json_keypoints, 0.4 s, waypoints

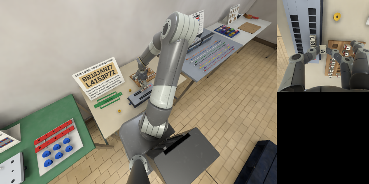R 485 -193 117, 2 0 -100, 99 12 2, 15, tips 0 -20 175, 30 95 176, 0 18 177, -30 101 174. Base. Camera 0 122 872, 46 -26 -85, -50 -87 0
{"arm": {"points": [483.1, -192.7, 237.1, 467.8, -195.2, 116.8, 502.4, -190.9, 117.4], "thumb": [0.0, -20.5, 175.3], "index": [30.3, 95.3, 175.7], "middle": [0.0, 17.7, 177.4], "ring": [-30.3, 101.1, 174.0]}, "base": [0.0, 0.0, 0.000]}

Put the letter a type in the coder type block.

{"arm": {"points": [438.2, -149.7, 214.9, 429.3, -150.7, 94.8, 449.5, -148.0, 95.0], "thumb": [0.0, -12.8, 172.7], "index": [30.3, 94.9, 175.8], "middle": [0.0, 5.2, 172.8], "ring": [-30.3, 100.7, 174.2]}, "base": [-0.1, 0.0, 0.000]}
